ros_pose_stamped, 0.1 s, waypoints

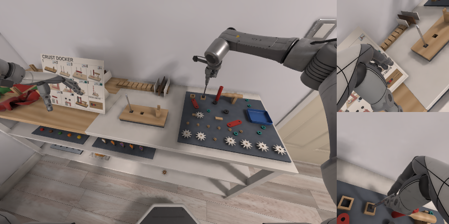R 771 -233 140, 0 0 -100, 89 -46 0, 0, tips 17 40 134, 18 58 136, 7 48 69, -11 45 62. L 525 435 203, 0 0 -100, -89 45 0, 104, tips 9 10 133, 25 -112 135, 6 -113 135, -11 -113 131. Base. Head 0 46. Camera 136 1 533, 70 0 -72, 0 -100 0
right_pose: {position: {x: 0.7713, y: -0.2329, z: 0.1402}, orientation: {x: -0.853, y: -0.522, z: 0.002, w: 0.000}}
right_gripper: {position: 0.0000}
right_thumb: {thumb_x: 0.0168, thumb_y: 0.0399, thumb_z: 0.1342}
right_index: {index_x: 0.0175, index_y: 0.0583, index_z: 0.1361}
right_middle: {middle_x: 0.0072, middle_y: 0.0476, middle_z: 0.0693}
right_ring: {ring_x: -0.0110, ring_y: 0.0449, ring_z: 0.0616}
left_pose: {position: {x: 0.5249, y: 0.4350, z: 0.2033}, orientation: {x: 0.523, y: -0.853, z: 0.000, w: 0.002}}
left_gripper: {position: 0.1037}
left_thumb: {thumb_x: 0.0088, thumb_y: 0.0099, thumb_z: 0.1331}
left_index: {index_x: 0.0249, index_y: -0.1125, index_z: 0.1348}
left_middle: {middle_x: 0.0065, middle_y: -0.1126, middle_z: 0.1353}
left_ring: {ring_x: -0.0114, ring_y: -0.1132, ring_z: 0.1313}
base: {forward: 0.0000, left: 0.0000, turn_left: 0.000}
head: {pan: 0.002, tilt: 0.797}

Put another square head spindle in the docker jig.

right_pose: {position: {x: 0.7712, y: -0.2329, z: 0.1469}, orientation: {x: -0.853, y: -0.522, z: 0.002, w: 0.000}}
right_thumb: {thumb_x: 0.0186, thumb_y: 0.0576, thumb_z: 0.1280}
right_index: {index_x: 0.0207, index_y: 0.0394, index_z: 0.1285}
right_middle: {middle_x: 0.0072, middle_y: 0.0483, middle_z: 0.0681}
right_ring: {ring_x: -0.0110, ring_y: 0.0450, ring_z: 0.0613}
left_pose: {position: {x: 0.5252, y: 0.4358, z: 0.2044}, orientation: {x: 0.523, y: -0.853, z: 0.000, w: 0.002}}
base: {forward: 0.0005, left: 0.0004, turn_left: 0.000}
head: {pan: 0.003, tilt: 0.797}
